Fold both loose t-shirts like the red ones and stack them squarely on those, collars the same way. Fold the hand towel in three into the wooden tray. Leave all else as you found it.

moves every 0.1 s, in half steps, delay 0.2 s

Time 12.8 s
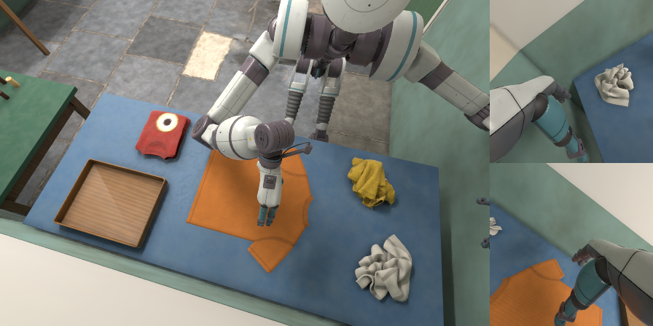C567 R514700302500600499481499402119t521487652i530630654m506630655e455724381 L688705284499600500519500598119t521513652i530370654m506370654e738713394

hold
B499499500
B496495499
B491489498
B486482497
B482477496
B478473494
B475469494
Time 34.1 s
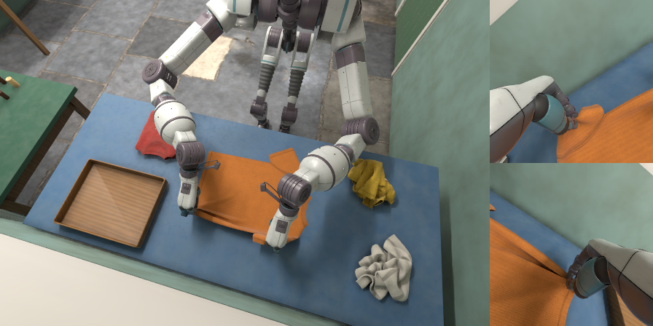C567 R441748308497599487474486404000t523553651i529569654m506567653e399712445 L519738274497599487526514596000t521454654i530437655m506440654e613720377

Le535436483
Le531438485
L502500500e526436487
Le524434487
Le518432487
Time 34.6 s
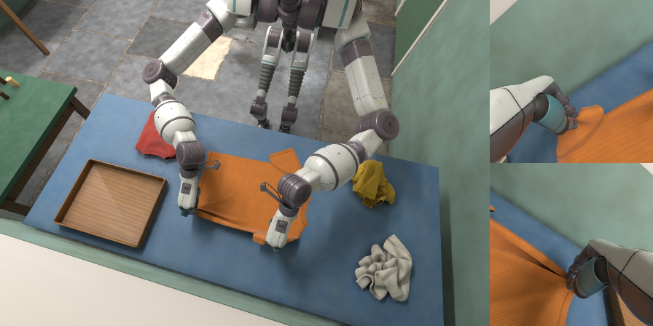C567 R441748308497599487474486404000t523553651i529569654m506567653e399712445 L519739274497599487526514596000t521454654i530437655m506440654e621704373

Le516434489
Le510438490
L502500500
hold
hold
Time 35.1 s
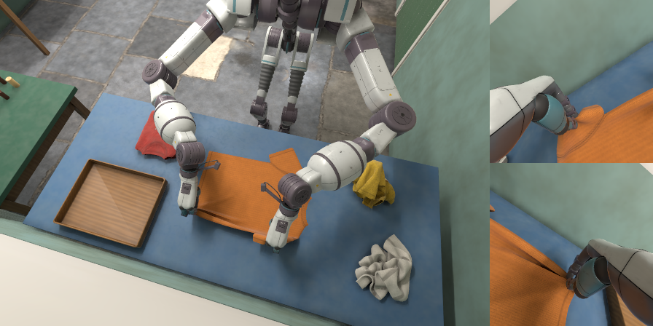C567 R441748308497599486474486404000t523553651i529569654m506567653e399711445 L519738274497599486526514596000t521454654i530437655m506440654e624689371

hold
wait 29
L500500502
R500500504498500502500 L502498512496500500500
R502498508494500502500 L505494526492500502500e530498509
R504498510492500502500 L509492536490500504500
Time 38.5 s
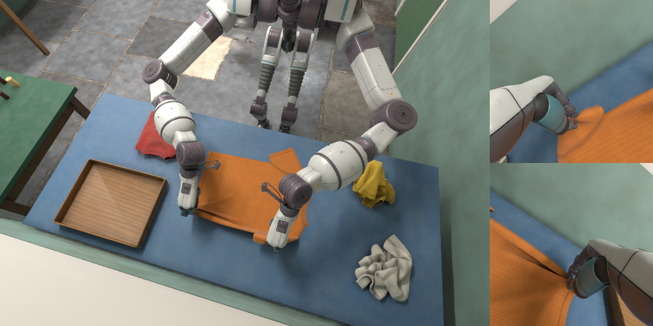C567 R441748308497599486474486404000t523553651i529569654m506567653e399712445 L519738274496599487526514596000t521454654i530437655m506440654e625689371

R502496510490500502500 L509492538488500504500
R502498512492498504500 L509494540488498504500
R502500512492498504500 L509496540488498504500
R504500512490498502500e487502520 L509496542488498504500
R504500512490498502500 L509498544488500504500
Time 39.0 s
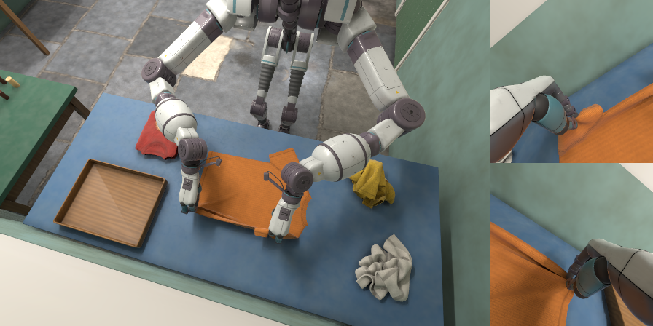C567 R441748311494598480475479405000t523554651i529569654m506567653e397714450 L521736283494597476524524594000t520454654i530437655m506440654e635691375

R502502514490498504500 L510502546488500504500e537510519
R502502514490500504500 L510506546486500504500e535510519
R502504514488500502500 L510512546486498504500
R504504514488498502500 L508518546486498504500
R503508516490498502500 L511520544486498504500
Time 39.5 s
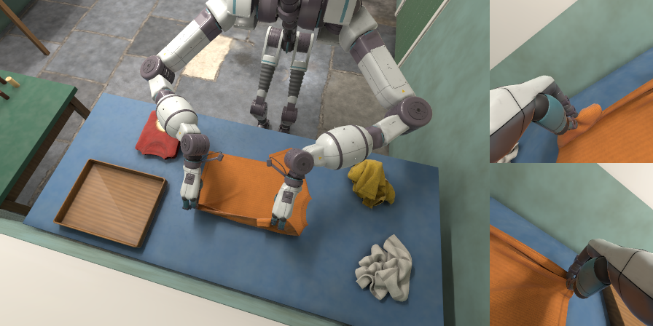C567 R442748313492595470477469408000t523553651i529569654m506567653e394715455 L523736294491593465523537590000t520454654i530437655m506440654e644695379

R503506516490498504500 L509522544488500502500
R505508516490498504500 L511522542488500502500e521520519
R504508514490500502500 L509522538488500504500e517518517
R502508512490500502500 L507526536488500504500
R502508510490500502500 L507528532488500502500
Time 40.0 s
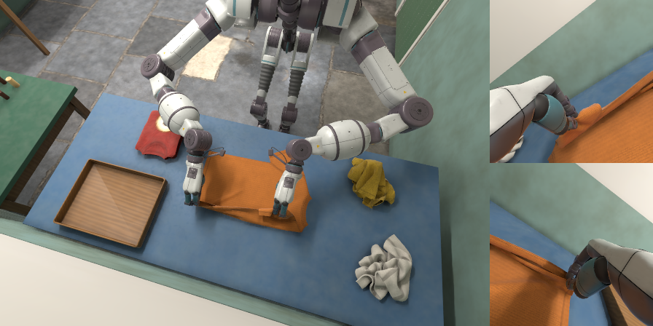C567 R443749317491592461479460411000t523553651i529569654m506567653e393719461 L526741304489588454521548586000t520454654i530437655m506440654e650701385

R502508508490500504500 L507530530490500502500
R502510508490500502500 L507528528490500502500
R502508508492500502500 L505528526490500502500
R502506508492500502500 L503522524492500502500
L504516514496500502500e504508506
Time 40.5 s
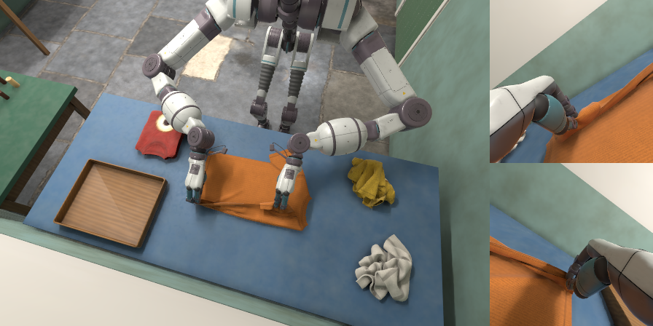C567 R443751319489588454479452414000t523553651i529569654m506567653e392723466 L528748312487583445520556580000t520454654i530437655m506440654e653708389

L502506504
hold
L500500500
hold
hold
